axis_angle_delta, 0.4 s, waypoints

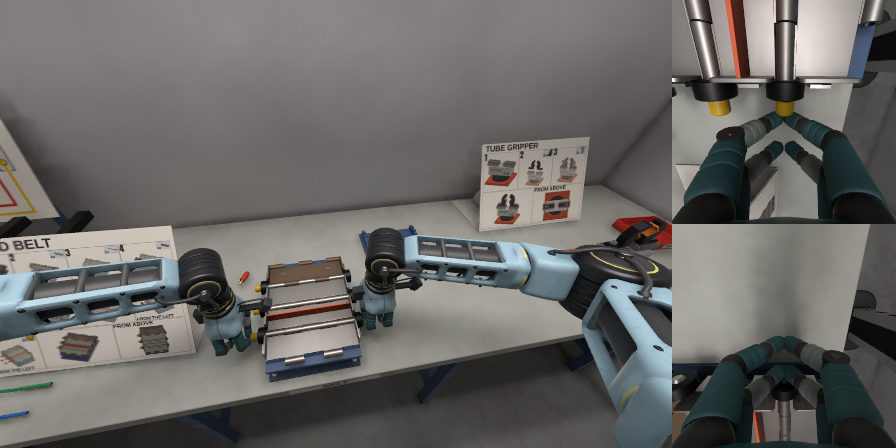R 401 -145 62, 0 0 -100, -100 0 0, 0, tips 19 -5 130, 19 6 131, -19 6 130, -19 -5 131. L 401 158 62, -1 0 -100, -100 0 1, 0, tips 18 7 132, 19 -8 132, -19 -8 131, -19 9 131. Base. Camera 137 -13 596, 74 -12 -66, -16 -99 0

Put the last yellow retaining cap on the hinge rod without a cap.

right position: 0.0 0.0 0.0; rotation: 0.96 0.26 0.12 0.1; thumb: 0.0 0.7 -0.3; index: 0.0 -1.2 -0.6; middle: 0.0 -1.2 -0.6; ring: 0.0 1.2 -0.6
left position: 0.0 -0.2 0.3; rotation: -0.78 -0.62 -0.08 0.1; thumb: 0.1 -1.2 -0.6; index: 0.0 1.7 -0.8; middle: 0.0 1.3 -0.6; ring: 0.0 -1.4 -0.6
base: 0.0 0.0 0.0
